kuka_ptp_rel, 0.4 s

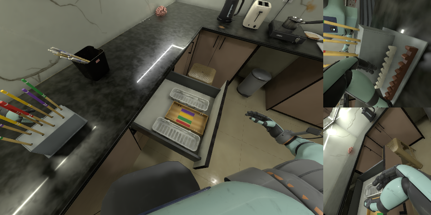R joints -28 19 56 112 131 -76 64, 262 -494 273, 66 75 0, 68 -59 -43, 30, tips 13 18 104, 18 61 105, 3 61 106. L joints 50 67 -30 59 -105 124 -8, 515 404 242, 36 -36 -86, 70 71 0, 81, tips 13 10 103, 18 -89 104, 3 -90 105. Torso joints 196. Base. Camera 161 -22 682, 50 -19 -84, -28 -96 5

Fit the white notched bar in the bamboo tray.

R: PTP_REL {A1 -0.02, A2 0.00, A3 0.02, A4 -0.07, A5 0.08, A6 -0.05, A7 -0.07}
R: GRIP(30.7)
L: PTP_REL {A1 -1.54, A2 -0.54, A3 -0.22, A4 -0.65, A5 0.19, A6 -1.61, A7 -0.92}
